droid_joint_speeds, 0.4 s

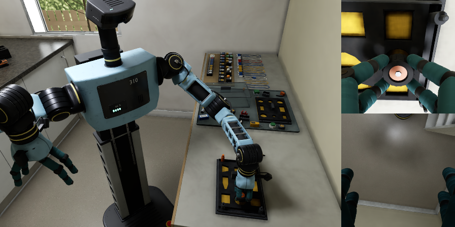R joints 144 84 -111 124 114 -114 -11, 328 -335 401, 0 0 -100, 57 82 0, 112, tips 19 -66 131, 19 66 131, -19 66 131, -19 -66 131. L joints 37 32 -39 80 -135 95 -17, 516 246 57, -1 0 -100, 73 -69 -1, 21, tips 19 18 130, 19 -19 130, -19 -19 130, -19 19 130. Torso joints 763. Base. Camera 874 -287 881, -69 44 -58, 57 82 -5

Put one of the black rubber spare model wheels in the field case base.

[0.00, 0.00, 0.00, 0.00, 0.00, 0.00, 0.00, 0.00, 0.000, 0.000, 0.000, 0.000, 0.000, 0.000, 0.000, 0.000, 0.000, 0.000, 0.000, 0.000, -0.01, 0.01, 0.00, 0.00, 0.00, -0.02, 0.00, 0.94, 0.000, 0.000, 0.000, 0.003, -0.002, 0.000, 0.003, 0.000, 0.000, 0.003, 0.002, 0.000, 0.000, 0.000, 0.000, 0.000]
